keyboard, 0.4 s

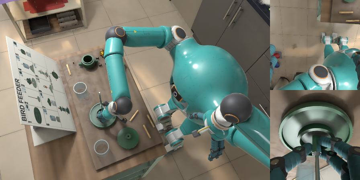R -84 972 391, -38 89 23, -52 0 -86, 7, tips 0 -12 146, 12 14 145, -12 9 147. L 276 705 210, 0 100 0, -37 0 93, 126, tips 0 75 145, 12 -74 147, -12 -74 147. Base. Camera 1019, 6 88 47, 100 -7 0

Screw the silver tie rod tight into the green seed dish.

R> a2 r1 w2 q41 z18 thumb 0 -9 0 index 0 3 0 middle 0 12 -1
